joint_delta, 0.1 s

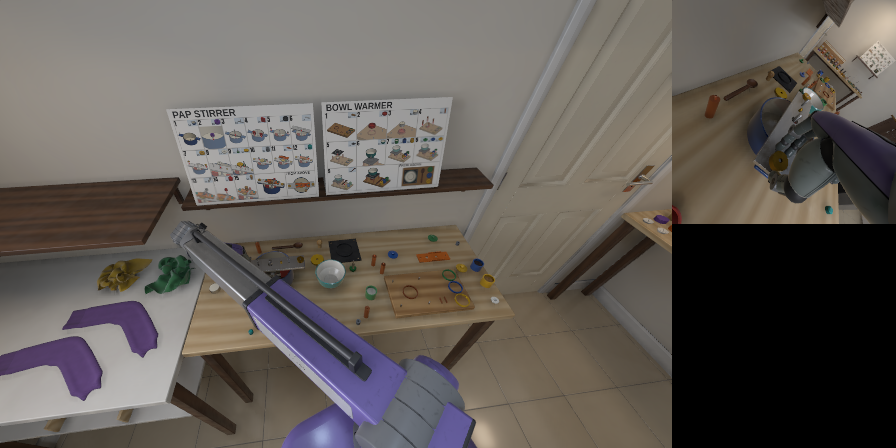R joints -25 83 293 -29 -107 127, 733 209 110, -1 0 -100, -26 -97 0, 29, tips 14 25 122, 24 68 123, 6 69 123, -7 28 65, -17 31 56. Torso joints 708. Base. Camera 31 137 892, 66 -31 -69, -43 -90 0

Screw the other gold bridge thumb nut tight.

R493498483468548418501t500500500i500501500m500500500r499501506l500500507 B500500500
